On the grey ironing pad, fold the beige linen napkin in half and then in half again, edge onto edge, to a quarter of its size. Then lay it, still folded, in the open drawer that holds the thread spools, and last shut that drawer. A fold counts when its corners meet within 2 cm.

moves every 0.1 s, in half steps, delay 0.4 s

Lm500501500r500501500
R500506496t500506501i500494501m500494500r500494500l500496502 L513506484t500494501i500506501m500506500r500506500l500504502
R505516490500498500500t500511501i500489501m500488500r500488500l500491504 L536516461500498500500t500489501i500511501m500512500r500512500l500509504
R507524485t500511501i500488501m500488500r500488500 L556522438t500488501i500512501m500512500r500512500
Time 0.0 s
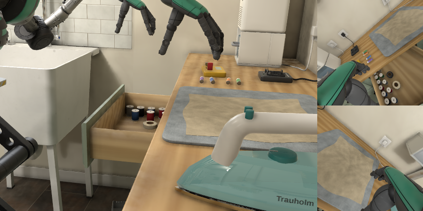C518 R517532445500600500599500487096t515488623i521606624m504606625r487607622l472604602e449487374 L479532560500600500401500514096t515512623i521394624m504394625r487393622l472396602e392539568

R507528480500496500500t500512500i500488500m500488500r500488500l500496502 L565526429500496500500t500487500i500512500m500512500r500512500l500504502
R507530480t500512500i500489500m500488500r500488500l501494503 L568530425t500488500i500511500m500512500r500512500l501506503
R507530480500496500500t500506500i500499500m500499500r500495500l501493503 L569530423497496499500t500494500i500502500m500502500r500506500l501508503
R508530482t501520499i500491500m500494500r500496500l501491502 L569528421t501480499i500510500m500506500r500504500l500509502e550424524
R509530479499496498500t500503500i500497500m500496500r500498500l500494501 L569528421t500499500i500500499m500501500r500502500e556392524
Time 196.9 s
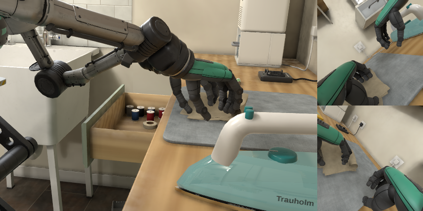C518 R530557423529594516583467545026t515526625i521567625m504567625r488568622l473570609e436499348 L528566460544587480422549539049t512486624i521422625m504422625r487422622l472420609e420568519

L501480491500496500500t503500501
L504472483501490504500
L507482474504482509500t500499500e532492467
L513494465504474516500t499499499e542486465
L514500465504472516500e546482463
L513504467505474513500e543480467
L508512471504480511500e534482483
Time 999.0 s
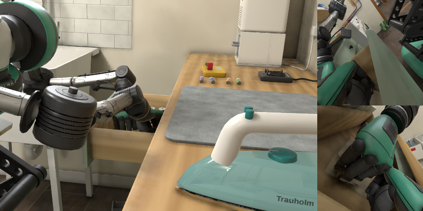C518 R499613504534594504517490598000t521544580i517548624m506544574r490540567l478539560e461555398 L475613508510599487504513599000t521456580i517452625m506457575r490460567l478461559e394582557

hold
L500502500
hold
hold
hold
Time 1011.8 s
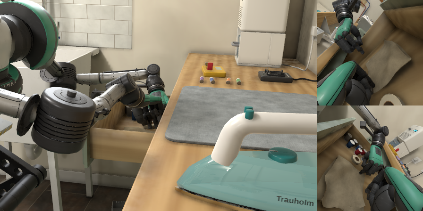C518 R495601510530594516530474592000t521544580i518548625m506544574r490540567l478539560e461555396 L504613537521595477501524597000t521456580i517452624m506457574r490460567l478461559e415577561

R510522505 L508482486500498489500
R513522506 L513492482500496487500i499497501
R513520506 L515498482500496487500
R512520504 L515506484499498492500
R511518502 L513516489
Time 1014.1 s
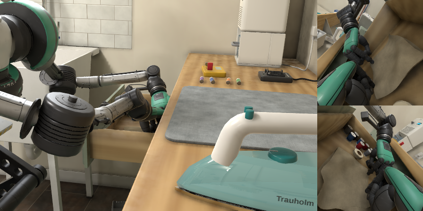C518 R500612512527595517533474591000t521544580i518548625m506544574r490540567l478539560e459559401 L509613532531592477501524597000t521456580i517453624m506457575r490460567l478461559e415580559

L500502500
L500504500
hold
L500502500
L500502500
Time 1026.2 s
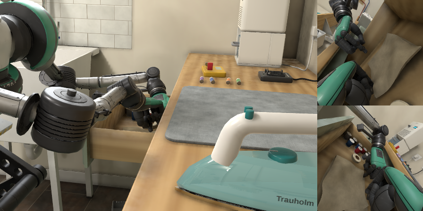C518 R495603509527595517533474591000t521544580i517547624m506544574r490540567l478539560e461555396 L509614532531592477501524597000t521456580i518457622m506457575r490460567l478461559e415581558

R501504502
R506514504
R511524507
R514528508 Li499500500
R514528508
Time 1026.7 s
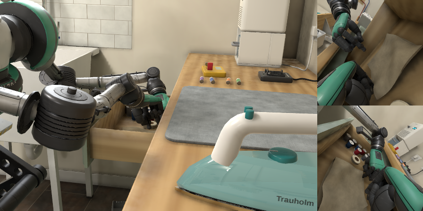C518 R495601509527595517533474591000t521544580i518547624m506544574r490540567l478539560e461554396 L509614532531592477501524597000t521456580i519461621m506457575r490460567l478461559e415581558

R513528506
R513528506 Li499499500
R512528504
R511528500
R508524499
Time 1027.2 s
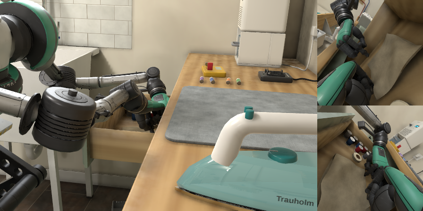C518 R497607511527595517533475591000t521544580i518548625m506544574r490540567l478539560e460556398 L509614532531592477501524597000t521456580i519460621m506457575r490460567l478461559e415581558

R504516500
R502508499
R500502500
hold
hold
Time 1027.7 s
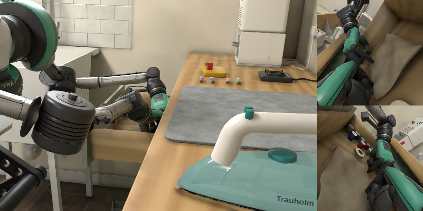C518 R500613512527595517533475591000t521544580i518548625m506544574r490540567l478539560e459559401 L509614532531592477501524597000t521456580i519460621m506457575r490460567l478461559e415581558

Li500501500
hold
R500500500
R500502500
R500504500 Li499500500
Li499499500
R500504500i499500500
Li499498500
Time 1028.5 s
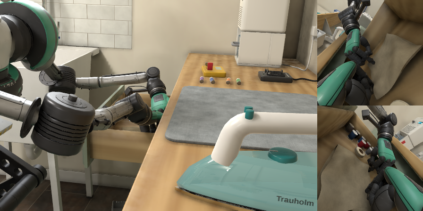C518 R500615512527595517533474591000t521544580i518548625m506544574r490540567l478539560e459559401 L509614532531592477501524597000t521456580i519460621m506457575r490460567l478461559e415581558

R500504500
hold
Li500500501
Li500501500
Li500501500
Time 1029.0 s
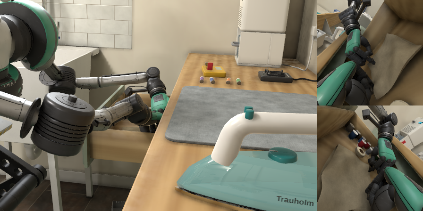C518 R500615512527595517533474591000t521544580i517548624m506544574r490540567l478539560e459559401 L509614532531592477501524597000t521456580i519460621m506457575r490460567l478461559e415581558

Ri500501500
hold
R500502494
R498502490i499503501
R498502488
R498504490 Li500499500
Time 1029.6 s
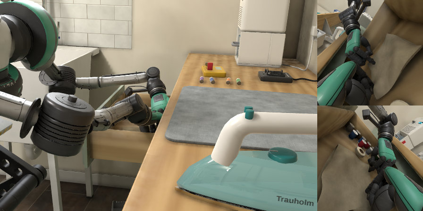C518 R500615512527595517533474591000t521544580i517547624m506544574r490540567l478539560e459559401 L509614532531592477501524597000t521456580i519460621m506457575r490460567l478461559e415581558

R498504488i500499500
R498502488 Li499499500
R498502488i500497499
R498504490i500496499
Ri501496499 Li500501500
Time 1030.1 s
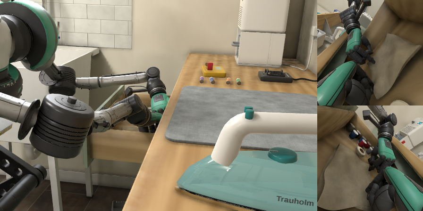C518 R500615510528595517532474591000t521544580i517550625m506544574r490540567l478539560e459560399 L509614532531592477501524597000t521456580i519460621m506457575r490460567l478461559e415581558

Ri501495498
Ri501495498
Ri501495498
Ri501495498
Ri501494498
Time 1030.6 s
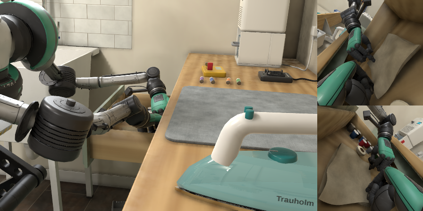C518 R499615508527595517533474591000t521544580i517551626m506544574r490540567l478539560e459560397 L509614532531592477501524597000t521456580i519460621m506457575r490460567l478461559e415581558

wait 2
Ri500497499
Li500499500
Ri500499499
R501504497
Ri500499500
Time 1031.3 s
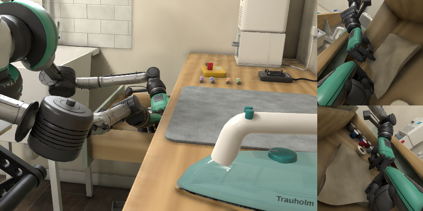C518 R499615508527595517533474591000t521544580i517546624m506544574r490540567l478539560e459560397 L509614532531592477501524597000t521456580i519460621m506457575r490460567l478461559e415581558

Ri500496499
Ri500497499 Li500501500
Ri500499499
hold
hold
L500492504
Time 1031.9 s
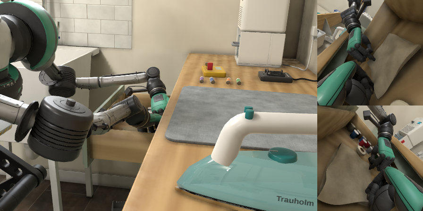C518 R499615508527595517533474591000t521544580i517547624m506544574r490540567l478539560e459560397 L509614532531592477501524597000t521456580i519459621m506457575r490460567l478461559e415581558

L498482507
L498476511i499498501
L497476514i499494503
Ri499501500 L494480519i499493503
L493486522
L491492527
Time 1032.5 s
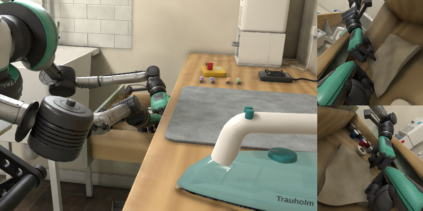C518 R499615508527595517533474591000t521544580i518545624m506544574r490540567l478539560e459560397 L508613533531592477501524597000t521456580i519460621m506457575r490460567l478461559e415580559

L488500526
Ri499502501 L487508522
L487514516
L490518508
Ri499502501 L494520500
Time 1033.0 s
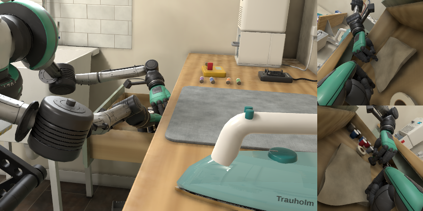C518 R499615508527595517533474591000t521544580i518545624m506544574r490540567l478539560e459560397 L507608537531592477501524597000t521456580i518454624m506457575r490460567l478461559e414578560

hold
Ri499502501 L499504498
L500500500
Ri499502501
hold
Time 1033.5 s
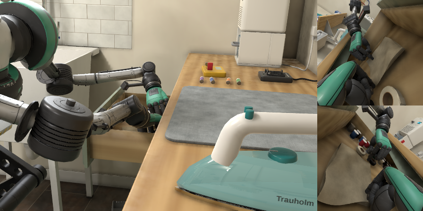C518 R499615508527595517533474591000t521544580i517547624m506544574r490540567l478539560e459560397 L504612541531592477501524597000t521456580i518454624m506457575r490460567l478461559e412579560

Ri499503501 L501494502
L499486503
L502482499502498499500
L504486494
L507494489
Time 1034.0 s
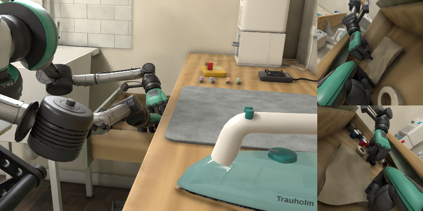C518 R499615508527595517533474591000t521544580i517547624m506544574r490540567l478539560e459560397 L504612541531592477501524597000t521456580i518454624m506457575r490460567l478461559e412579560

L507504489
L505510490
L501514491
hold
hold
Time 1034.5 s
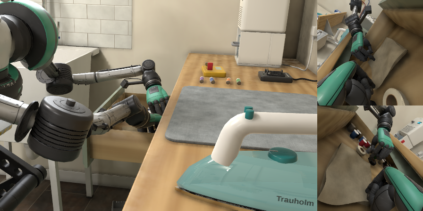C518 R499615508527595517533474591000t521544580i517548625m506544574r490540567l478539560e459560397 L505609540531592478500523597000t521456580i518454624m506457575r490460567l478461559e412578560

hold
hold
L500502500
L500504500
L500506500
L500506500
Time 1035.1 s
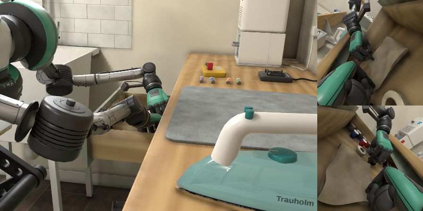C518 R499615508527595517533474591000t521544580i517548625m506544574r490540567l478539560e459560397 L505612539531592478500523597000t521456580i518454624m506457575r490460567l478461559e412579560

L500506500
L500506500
L500506500
L500508500
L501508502
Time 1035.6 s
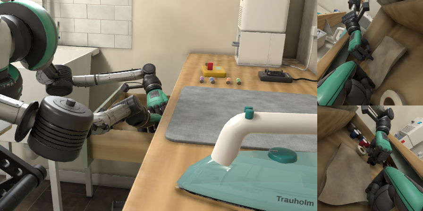C518 R499615508527595517533474591000t521544580i517548625m506544574r490540567l478539560e459560397 L505613539531592478500523597000t521456580i518454624m506457575r490460567l478461559e412580559

L501508502i499498501
hold
L502506499i499497501
hold
hold
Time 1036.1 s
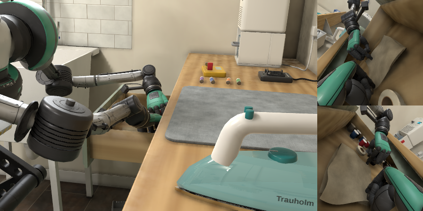C518 R499615508527595517533474591000t521544580i517548625m506544574r490540567l478539560e459560397 L505614539531592478500523597000t521456580i518454624m506457575r490460567l478461559e412580559

hold
R499494498
R497484499
R496474500
R493470503i500499500
R491468504i500498499
R489470506
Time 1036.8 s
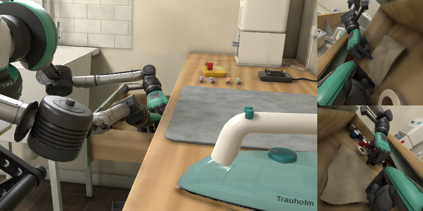C518 R499615507527595517533474591000t521544580i517549625m506544574r490540567l478539560e459560396 L505614539531592478500523597000t521456580i517452625m506457575r490460567l478461559e412580559

R489470506
R488470507
R489472506
R491476505
R495486504
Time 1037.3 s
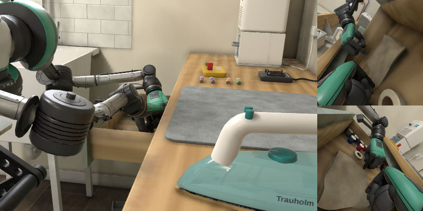C518 R496607508527595517533474591000t521544580i517548624m506544574r490540567l478539560e460556395 L505614539531592478500523597000t521456580i517452625m506457575r490460567l478461559e412580559

hold
hold
hold
hold
L498498501i500499500
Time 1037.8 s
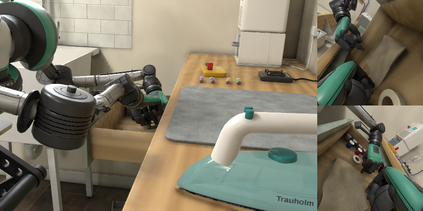C518 R494602509527595517533474591000t521544580i517548624m506544574r490540567l478539560e461554396 L505614539531592478500523597000t521456580i517452625m506457575r490460567l478461559e412580559

L496490501
L493482503
L491474504i500501500
L486474503i500501500
L485476501
L485478501
L485480501
hold
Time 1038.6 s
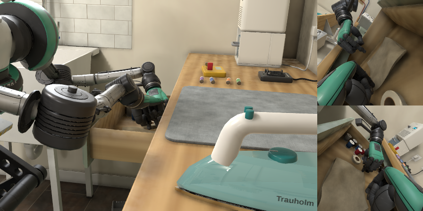C518 R494602509527595517533475591000t521544580i517548624m506544574r490540567l478539560e461554396 L504610539531592478500523597000t521456580i517451625m506457574r490460567l478461559e411579560

hold
hold
hold
R492476496 L494484502
R486454492 L489466504
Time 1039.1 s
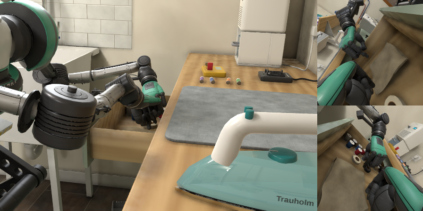C518 R494602509527595517533475591000t521544580i517548624m506544574r490540567l478539560e461554396 L501606539531592478500523597000t521456580i517452625m506457574r490460567l478461559e408579560

R480436486500502500500 L485454506
R476432477501504502500 L485450506498502501500
R475434462501512504500 L484452508499498503500
R478444448502520506500 L482458509498492505500
R477452440505524507500e497496452 L482464509498488507500
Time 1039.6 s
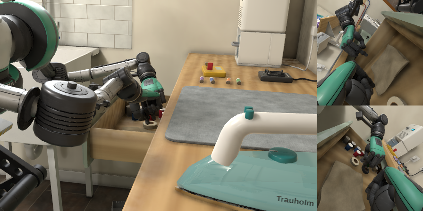C518 R492596508527595517533475591000t521544580i517548624m506544574r490540567l478539560e462552394 L499601540531592478500523597000t521456580i517452625m506457575r490460567l478461559e407578561

R479454438505526507500e494498451 L483468511499486509500
R479460439503524507500e494494455 L485472512500486511500
R481460445503522507500e494488462 L485476512498486511500
R484466451502520506500e494490468 L486480509499488509500
R486472458500516504500 L489482506498490507500
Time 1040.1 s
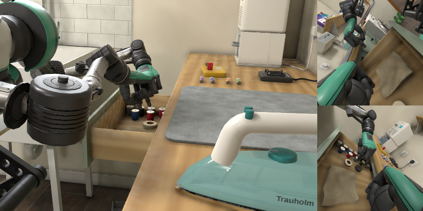C518 R487582498526595516544474586000t521544580i517548624m506544574r490540567l478539560e462546385 L495591542530593478495524597000t521456580i517452625m506457575r490460567l478461559e405577562

R493484475500510504500 L493488505500494504500
hold
L500500500
hold
L500498500
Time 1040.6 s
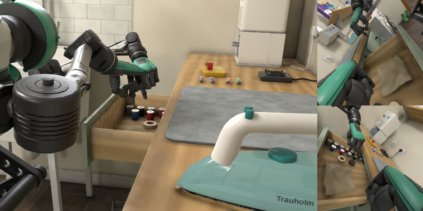C518 R482572484524596513561474575000t521544580i517548624m506544574r490540567l478539560e461545375 L491585545524595480481524595000t521456580i517452625m506457574r490460567l478461559e403576563

R497488499499500498500e497478497 L500488500499500498500e500496496
R497472499e492448496 L498472501e505488490
R496454501e485424495 L497456499e506476487
R496446501499500498500e482418496 L497448499e508466488
R498442501e482416496 L500444500e508458493
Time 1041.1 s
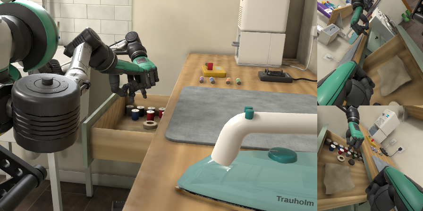C518 R482572483523596513562475574000t521544580i517548624m506544574r490540567l478539560e461544374 L491585545524595480481524595000t521456580i517452625m506457575r490460567l478461559e403576563

R500452500e482428496 L500450500500500500500e504458494
R502456499e482436496 L500456500e500458496
R500460500e482442498 L499460498e498458494
R499458498e482440498 L499456498e500456496
R500460500e482442498 L500460500e500456496
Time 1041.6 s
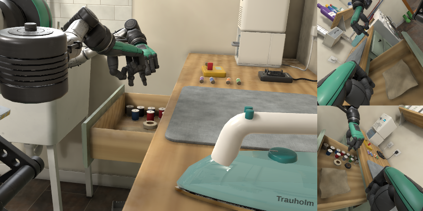C518 R482559484525596513562474574000t521544580i517548624m506544574r490540567l478539560e457526374 L491572545525595480481525595000t521456580i517452625m506457575r490460567l478461559e405569561

R500458500e482442498 L500460500e500456496
R500466500501498502500e485446499 L502466499e500458494
R502478499e487456499 L502478499e499466492
R502494499501500502500 L500494500501500502500e500484494
hold
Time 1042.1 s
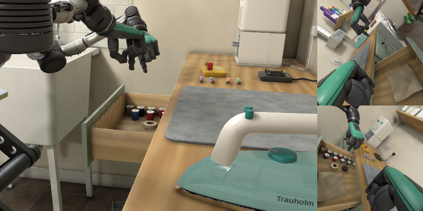C518 R482548484525596513562474574000t521544580i517548624m506544574r490540567l478539560e453510373 L491561545525595480481525595000t521456580i517452625m506457575r490460567l478461559e405558559

hold
hold
hold
Li500499500
Lt500500510i499490503m500500505r500500501
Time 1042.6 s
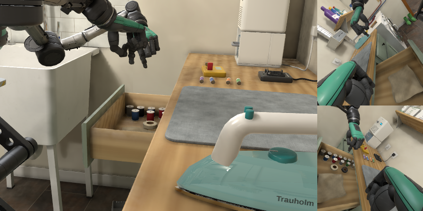C518 R482545484523596513562475574000t521544580i517548624m506544574r490540567l478539560e450502374 L491558545524595480481524595000t521456580i517452625m506457574r490460567l478461559e405551558

Lt498510532i499474505m499497522r500502515l501502507
Lt495535542i502453502m498475543r499489540l500498529
Lt495553529i503458498m498443542r498450552l496471547
Lt497540512i504470496m499443525r498434536l492443536
Lt499523500i503485496m500469507r499449511l495441511
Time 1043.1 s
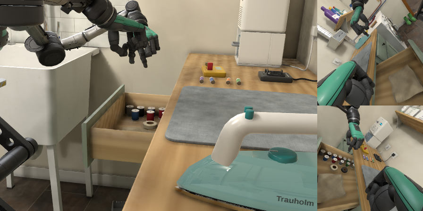C518 R482545484523596513562475574000t521544580i517548624m506544574r490540567l478539560e450502374 L491557545524595480481524595000t521456587i517448626m506457578r490460568l478462560e405551558

Lt499509498m500487499l500468496
Lr500493498l501487495
Li500499500l501494497
Lt500501500r500498500l500496498
Lt500494501i500505501m500502500r500502500l500501500
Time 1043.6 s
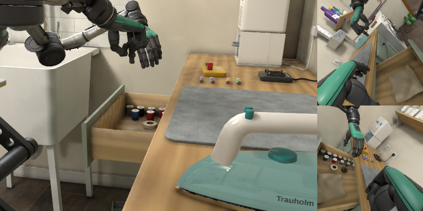C518 R482545484523596513562475574000t521544580i517548624m506544574r490540567l478539560e450502374 L491557545524595480481524595096t515509624i521396624m504399626r488398623l471405607e405551558

L476504505501492502500t500487501i500513501m500508500r500508500l500505503
L449512511500482504500t500485501i500515501m500512500r500512500l500509504
L428518514498476507500t500487500i500513500m500512500r500512500l500511504
L425518515499474509500t500487500i500513500m500512500r500512500l500508503
L427520515499474509500t500487500i500512500m500512500r500512500l500508502
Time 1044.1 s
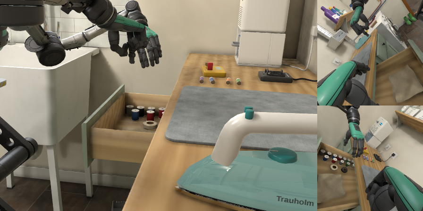C518 R482545484523596513562475574000t521544580i517548624m506544574r490540567l478539560e450502374 L491557545524595480481524595096t515511623i521396625m504394625r488394622l472398603e405551558

L427520515499474509500t500487500i500512500m500512500r500512500l500511501e422514469
L427520515499476509500t500489500i500512500m500512500r500512500l500512500e414498477
L427518515499476509500t500491500i500512500m500512500r500512500l500510499e417496473
L427518517499474509500t500492500i500511500m500512500r500512500l500510500
L427520515497474510500t500491500i500505500m500512500r500512500l500511500
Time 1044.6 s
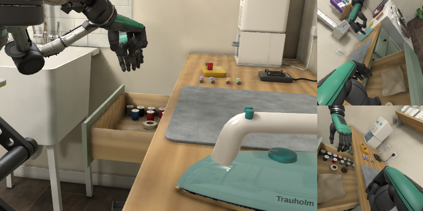C518 R482545484523596513562475574000t521544580i517548624m506544574r490540567l478539560e450502373 L473563548522596484459524588053t515486624i521421625m504416625r488415622l472414610e388558551

L430526513497474510500t501500500m500501500r500506500l500506500
L435534514500474511500t501488497i500509498m500503499r500504500l500504500
L447548513498476507500t500498500i500502500m500503500r500502500e440488454
L466560511499480503500t501492498i500504499m500503499e445482461
L482572509498484501500t500504501i500497501m500500501e467494463
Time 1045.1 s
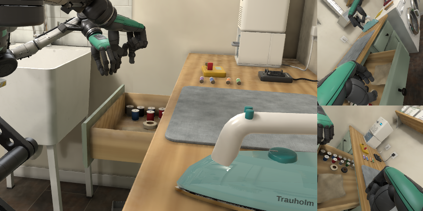C518 R482545484523596513562475574000t521544580i517548624m506544574r490540567l478539560e450502373 L454568552518597487438521576022t515472624i521436625m504435625r488435622l472433609e368559542

L496574506499486498500t500496499i500502499m500501499e488508462
L503574503499486498500t501484494i499508497m500505498
L505570502499488498500t500501500i500499500m500501500
L503564503499490498500t500496499i500502500m500502500e497504482
L503552501499490498500t499510504i501494502m500498501e490494495
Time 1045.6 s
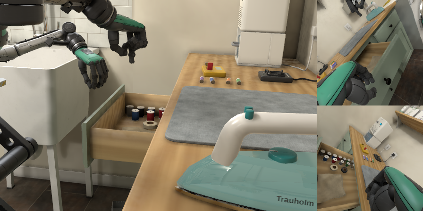C518 R482544484523596513562475574000t521544580i517548624m506544574r490540567l478539560e450502374 L444581555517598489425520563013t516466623i521440625m504436625r488437622l472435609e355557530

L500532500m500499501e487490500
L500512500m500499501e494496502
Le498498501
L500500500
Lt500501500
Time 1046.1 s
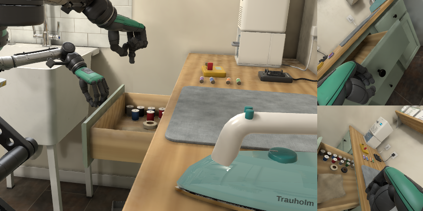C518 R482545484523596513562475574000t521544580i517548624m506544574r490540567l478539560e450502374 L445599556519598489419522555006t515462622i521442624m504439624r488437622l472435609e354558524

L512500498499498496500e498498507
L526498496495496493500e498494518
L541498495494496489500e503492525
L551498494495494487500e508494527
L555498492495494487500r499498500e510496526
L555498492493494488500e514500525
